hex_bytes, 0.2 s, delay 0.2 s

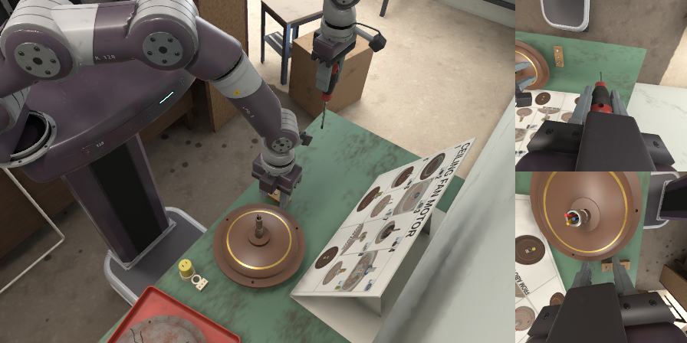R 38 752 492, -1 100 0, -85 -1 53, 40. L 161 594 708, 0 100 0, 67 0 74, 33. Base. Camera 865, 0 80 60, 100 0 0

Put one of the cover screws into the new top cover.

71A8468857F381D991B88800800800800800800C04800800800
